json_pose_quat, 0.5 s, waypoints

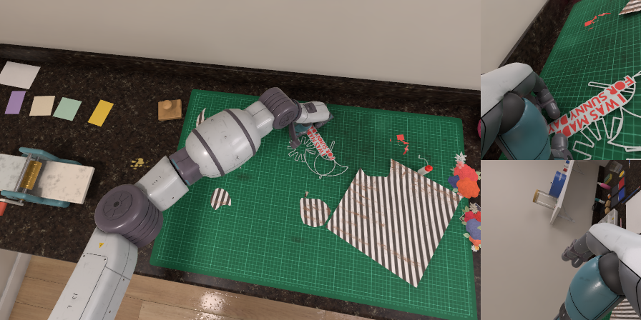R 745 -82 450, 45 88 15, 89 -42 -18, 119, tips 21 -13 152, 30 130 154, 6 130 155. L 946 517 0, 4 0 -100, -99 16 -4, 13, tips 24 -35 132, 26 -83 134, 8 -54 93. Camera 570 286 896, 13 30 -95, 81 -58 -7
{"right": {"position": [0.745, -0.082, 0.450], "rotation": [0.454, -0.586, -0.290, -0.606], "gripper": 0.119, "thumb": [0.021, -0.013, 0.152], "index": [0.030, 0.130, 0.154], "middle": [0.006, 0.130, 0.155]}, "left": {"position": [0.946, 0.517, 0.000], "rotation": [0.015, -0.648, 0.761, -0.015], "gripper": 0.013, "thumb": [0.024, -0.035, 0.132], "index": [0.026, -0.083, 0.134], "middle": [0.008, -0.054, 0.093]}}

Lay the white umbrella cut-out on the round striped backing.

{"right": {"position": [0.748, -0.080, 0.448], "rotation": [0.455, -0.587, -0.290, -0.605]}, "left": {"position": [0.947, 0.517, 0.005], "rotation": [0.013, -0.647, 0.762, -0.013], "gripper": 0.000, "thumb": [0.026, -0.049, 0.128], "index": [0.028, -0.069, 0.129], "middle": [0.008, -0.054, 0.085]}}
